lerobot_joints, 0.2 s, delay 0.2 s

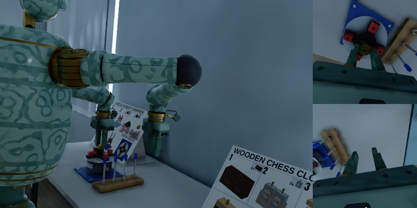R joints 110 67 -125 121 107 -81 97, 376 -321 190, 0 0 -100, -34 -94 0, 36. L joints 75 10 -91 88 103 -103 -78, 426 -10 138, 0 0 -100, -15 -99 0, 29. Torso joints 385. Base. Camera -598 -941 528, 83 54 -13, 55 -83 10
{"right_j1.pos": 109.8, "right_j2.pos": 66.7, "right_j3.pos": -125.3, "right_j4.pos": 121.0, "right_j5.pos": 107.3, "right_j6.pos": -81.4, "right_j7.pos": 96.5, "right_grip.pos": 32, "left_j1.pos": 75.4, "left_j2.pos": 9.7, "left_j3.pos": -91.1, "left_j4.pos": 87.7, "left_j5.pos": 103.1, "left_j6.pos": -102.5, "left_j7.pos": -77.6, "left_grip.pos": 26, "t1.pos": 385.2, "forward.pos": 0.0, "left.pos": 0.0, "turn_left.pos": 0.0}

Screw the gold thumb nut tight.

{"right_j1.pos": 109.8, "right_j2.pos": 66.6, "right_j3.pos": -125.3, "right_j4.pos": 121.0, "right_j5.pos": 107.3, "right_j6.pos": -81.4, "right_j7.pos": 96.6, "right_grip.pos": 32, "left_j1.pos": 75.2, "left_j2.pos": 9.8, "left_j3.pos": -90.7, "left_j4.pos": 87.7, "left_j5.pos": 103.2, "left_j6.pos": -103.0, "left_j7.pos": -81.8, "left_grip.pos": 0, "t1.pos": 385.1, "forward.pos": 0.1, "left.pos": -0.1, "turn_left.pos": 0.0}
